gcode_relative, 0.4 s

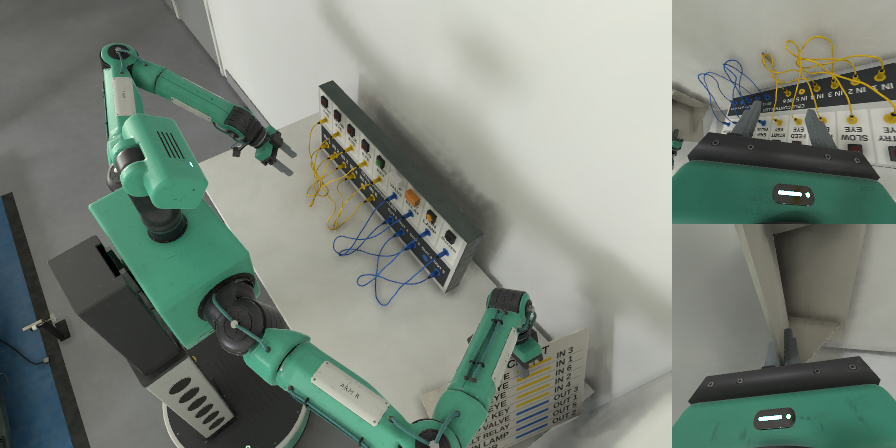R 523 -659 1049, 0 -52 -85, 29 82 -50, 3. L 497 211 1047, 46 -46 -76, 71 70 0, 66. Base. Camera -26 -627 2127, 37 43 -82, 77 -64 0

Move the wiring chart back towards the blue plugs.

T1 G91 G1 X-33.8 Y30.9 Z2.0 A0.2 B-0.1 C-9.4 S0.2
